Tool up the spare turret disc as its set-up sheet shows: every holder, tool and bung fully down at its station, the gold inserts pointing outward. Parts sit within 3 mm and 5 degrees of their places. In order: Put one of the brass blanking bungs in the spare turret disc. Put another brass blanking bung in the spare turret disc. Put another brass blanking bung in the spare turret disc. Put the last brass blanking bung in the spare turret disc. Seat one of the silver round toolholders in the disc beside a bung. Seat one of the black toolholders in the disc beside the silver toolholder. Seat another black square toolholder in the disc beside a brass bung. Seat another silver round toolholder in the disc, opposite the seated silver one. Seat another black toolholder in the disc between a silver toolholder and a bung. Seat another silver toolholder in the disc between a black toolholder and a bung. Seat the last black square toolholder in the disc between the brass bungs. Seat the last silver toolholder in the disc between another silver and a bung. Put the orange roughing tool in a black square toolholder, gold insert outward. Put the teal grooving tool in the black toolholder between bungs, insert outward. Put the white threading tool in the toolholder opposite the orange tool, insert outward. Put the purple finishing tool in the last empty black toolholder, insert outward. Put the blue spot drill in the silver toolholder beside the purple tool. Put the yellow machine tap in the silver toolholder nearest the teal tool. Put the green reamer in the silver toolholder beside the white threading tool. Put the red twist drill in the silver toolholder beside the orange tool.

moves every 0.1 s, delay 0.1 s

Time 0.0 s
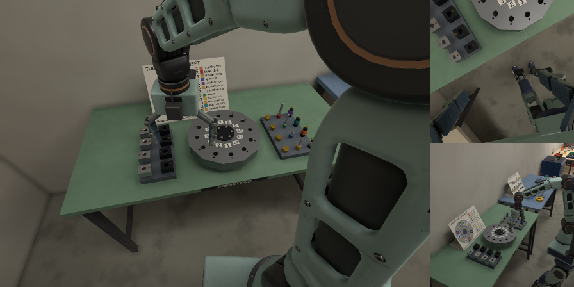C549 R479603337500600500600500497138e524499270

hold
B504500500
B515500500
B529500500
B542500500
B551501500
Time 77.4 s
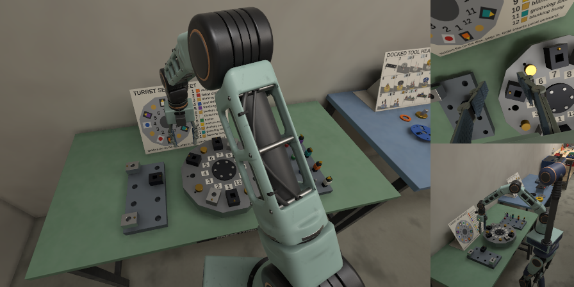C549 R467647376500600500598500520066e503529313

R441511483
R442512483
R442512484
R445511485
R451510486
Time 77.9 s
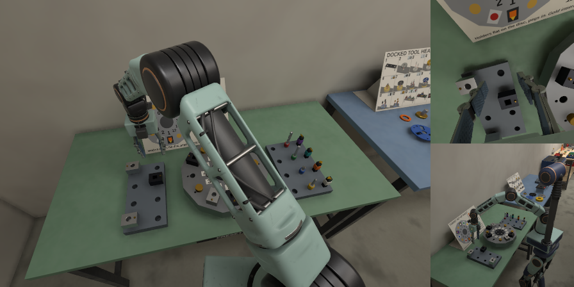C549 R435653368501600500598499520066e486540311

R460509489
R472507492
R484505495
R493502498
hold
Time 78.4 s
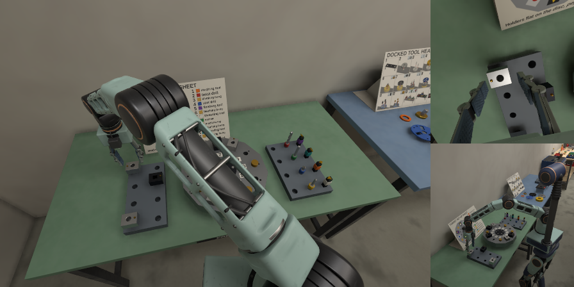C549 R416658362501600500598499520066e475550309

hold
hold
R499506500499500500500
R498512500
R498520500
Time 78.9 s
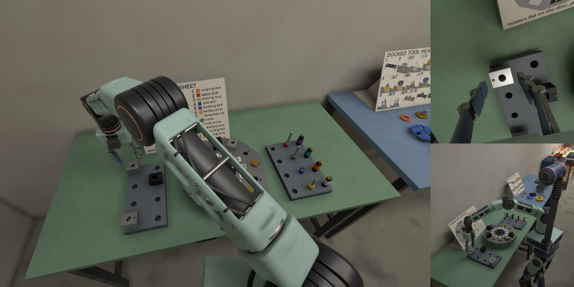C549 R415659362500600500598500520066e475552309

R498523500
R500519500
R500511501
R500504500
hold
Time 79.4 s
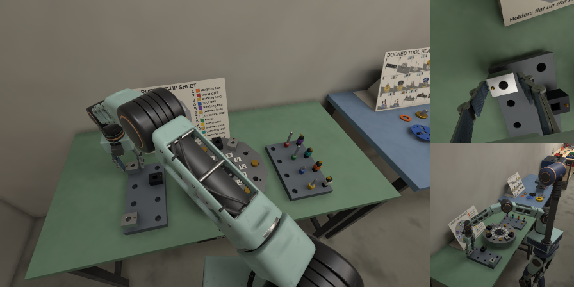C549 R415668362500600499598500520066e473558311

hold
R500500500500499500474
hold
hold
hold
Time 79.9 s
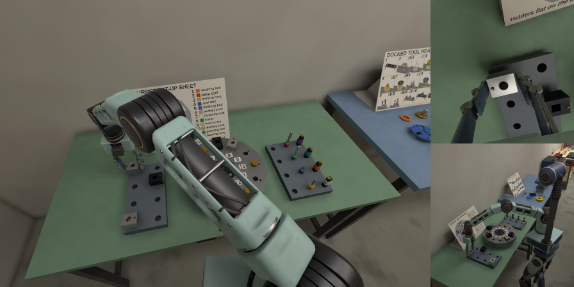C549 R415669362500600499598500521053e473558311

hold
hold
R500495500
R500489500
R500477500
R501467500
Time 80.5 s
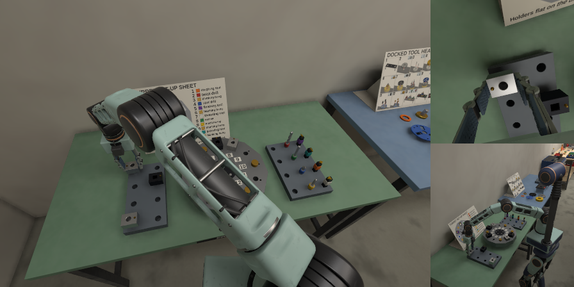C549 R415667362500600499598500521052e473557310

R505462499
R511464498
R522468496
R533471493
R542476491
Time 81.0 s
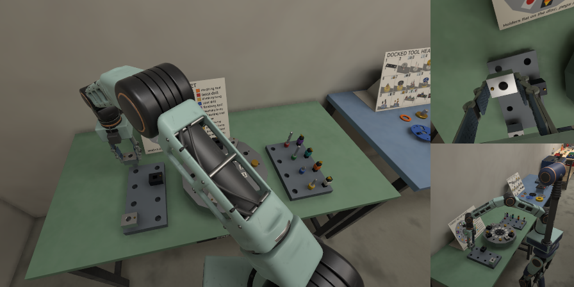C549 R420650361500600499598500521052e479542307

R547481490
R549488490
R549492490
R548496490
R549498490
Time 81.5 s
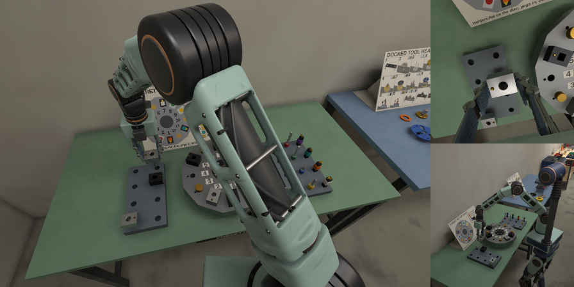C549 R445642355499600500598501521052e495523301

R548502490
R547504491
R541506492
R534507493
R523509495
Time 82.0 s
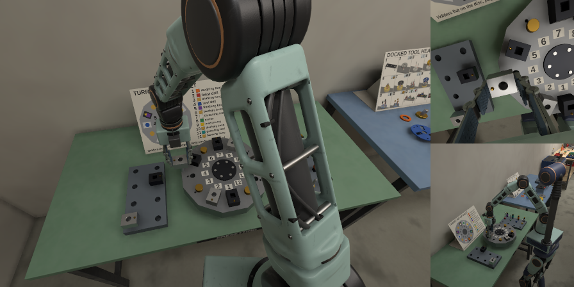C549 R471644350499600499598501521052e507514297

R514509497500501499500
R507505498
R502500499
hold
hold
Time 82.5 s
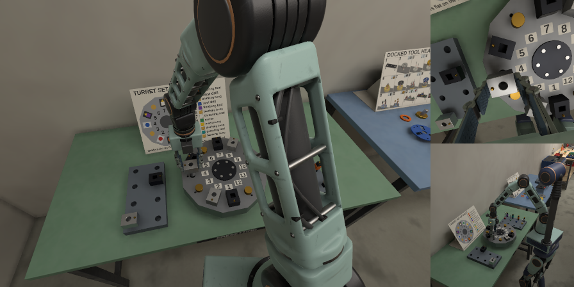C549 R478648349500600499598500520052e510514297

R500500500
R500502500500499500500
R500505500
R500507500
R500509499
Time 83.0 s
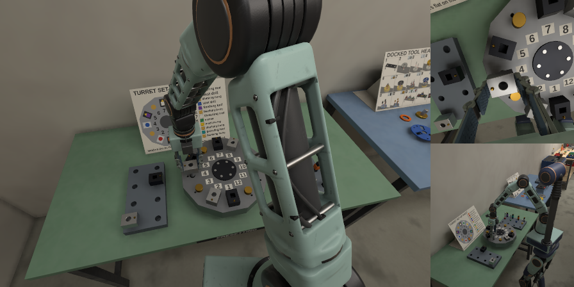C549 R478649349500600499598500521052e509514298

R500512500
R500516500
R500517500
R500514500
R500507500
